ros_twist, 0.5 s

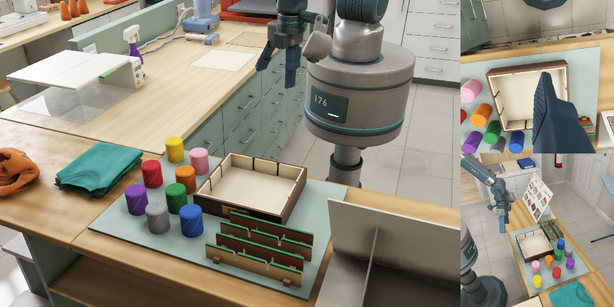R 428 67 277, 0 0 -100, 0 100 0, 90. Base. Camera 1198 736 703, -54 -65 -53, -75 66 -4

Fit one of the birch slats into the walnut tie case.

twist: {linear: {x: 0.011, y: -0.007, z: -0.004}, angular: {x: 0.00, y: 0.01, z: 0.00}}
gripper: {position: 0.090}
cmd_vel: {linear: {x: 0.160, y: -0.075}, angular: {z: 0.150}}
